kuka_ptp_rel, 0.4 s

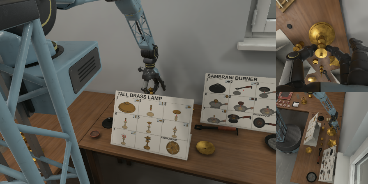R joints 6 85 -5 63 9 33 20, 834 -118 139, -1 0 -100, 83 -55 -1, 26, tips 0 -28 176, 30 94 177, 0 22 178, -30 94 177. Torso joints 880. Camera -279 -336 805, 83 23 -50, 22 -97 -7

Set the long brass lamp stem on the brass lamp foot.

PTP_REL {A1 -3.19, A2 0.17, A3 -5.68, A4 0.78, A5 10.47, A6 0.18, A7 24.90}
GRIP(11.4)
